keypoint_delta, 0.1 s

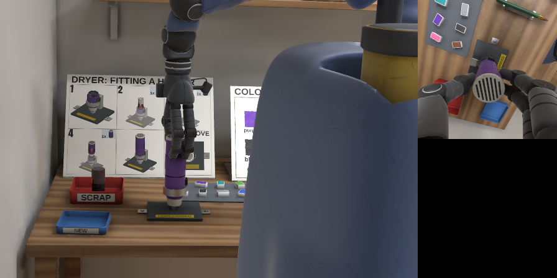R -62 420 1591, 0 100 0, 34 0 -94, 39, tips 0 -31 176, 15 30 178, -15 30 178. Camera 584, 1 24 97, 100 -4 0

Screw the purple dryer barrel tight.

R499500499524500488475500512t500516495i500487497m500488497
